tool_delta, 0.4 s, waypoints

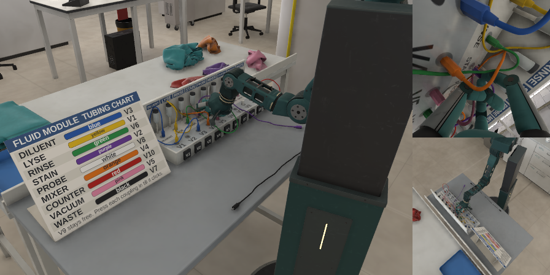R -23 651 1225, -64 52 57, -39 -86 34, 14, tips 0 30 105, 8 5 150, -6 4 149. Base. Camera 1625, 0 54 84, 100 0 0

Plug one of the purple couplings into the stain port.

R499498505496500500486t500500499i491495494m511493492 B500500500
